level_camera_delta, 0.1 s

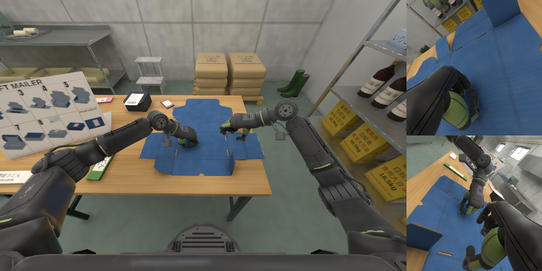R 113 437 373, -32 95 5, -93 -32 18, 30, tips 16 15 107, 16 77 108, 6 44 74, -10 40 66, -21 39 59. L -65 540 396, 1 100 0, -95 1 -31, 0, tips 18 -41 106, 20 -50 107, 7 -45 63, -10 -43 56, -22 -42 51. Base. Head 0 49. Camera 538, 0 75 66, 100 0 0

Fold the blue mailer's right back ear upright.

R524504555501509503499t500500500i500500500m500500500r500500500l500500500 L500503500500500501501t504479484i505519484m500500501r500500500l501500500 B500500500
